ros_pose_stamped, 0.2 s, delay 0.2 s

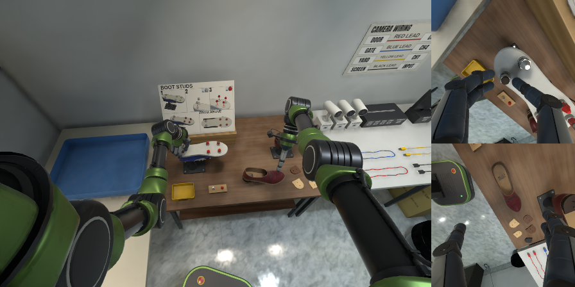R 672 -115 1065, 0 0 -100, 100 0 0, 126, tips 0 -75 146, 12 74 147, -12 74 147. L 625 353 966, -3 2 -100, 91 -42 -3, 29, tips 0 24 145, 12 -22 146, -12 -22 146. Base. Camera 108 22 1817, 58 17 -80, 28 -96 0
right_pose: {position: {x: 0.6725, y: -0.1154, z: 1.0647}, orientation: {x: -0.707, y: -0.707, z: 0.002, w: 0.001}}
right_gripper: {position: 0.1261}
right_thumb: {thumb_x: 0.0000, thumb_y: -0.0748, thumb_z: 0.1456}
right_index: {index_x: 0.0115, index_y: 0.0736, index_z: 0.1467}
right_middle: {middle_x: -0.0115, middle_y: 0.0736, middle_z: 0.1467}
left_pose: {position: {x: 0.6247, y: 0.3531, z: 0.9658}, orientation: {x: -0.843, y: -0.537, z: 0.006, w: 0.013}}
left_gripper: {position: 0.0289}
left_thumb: {thumb_x: 0.0000, thumb_y: 0.0239, thumb_z: 0.1453}
left_index: {index_x: 0.0115, index_y: -0.0220, index_z: 0.1461}
left_middle: {middle_x: -0.0115, middle_y: -0.0223, middle_z: 0.1462}
base: {forward: 0.0000, left: 0.0000, turn_left: 0.000}

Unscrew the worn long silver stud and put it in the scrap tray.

right_pose: {position: {x: 0.6726, y: -0.1152, z: 1.0645}, orientation: {x: -0.707, y: -0.707, z: 0.002, w: 0.001}}
left_pose: {position: {x: 0.6267, y: 0.3545, z: 0.9733}, orientation: {x: -0.996, y: -0.081, z: 0.003, w: 0.032}}
left_gripper: {position: 0.0288}
left_thumb: {thumb_x: 0.0000, thumb_y: 0.0237, thumb_z: 0.1456}
left_index: {index_x: 0.0115, index_y: -0.0219, index_z: 0.1463}
left_middle: {middle_x: -0.0115, middle_y: -0.0218, middle_z: 0.1463}
base: {forward: 0.0000, left: 0.0001, turn_left: 0.000}
